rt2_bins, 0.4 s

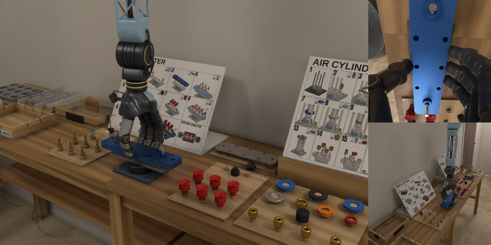R 608 -1 863, 0 0 -100, 100 -5 0, 55, tips 0 -41 176, 30 37 178, 0 37 178, -30 38 178. Base. Camera -279 -722 1381, 79 50 -36, 53 -85 -1

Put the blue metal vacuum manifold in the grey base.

0 128 128 127 128 128 128 53 128 84 135 128 187 123 128 167 132 128 187 123 128 128 128
